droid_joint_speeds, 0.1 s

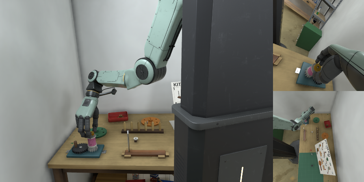R joints -34 18 66 35 -96 -110, 379 335 870, 1 1 -100, -81 58 0, 34, tips 19 29 148, 30 83 150, 8 83 150, -13 48 80. Torso joints 834. Base. Camera -502 328 1321, 93 -24 -29, -26 -96 -5

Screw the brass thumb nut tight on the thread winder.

[-0.31, 0.53, -0.83, -0.58, -0.47, -1.45, 0.70, 0.000, 0.000, 0.000, 0.000, 0.000, 0.000, 0.000, 0.000, 0.000, 0.000, 0.000, 0.000, 0.000, 0.000, 0.000, 0.00]
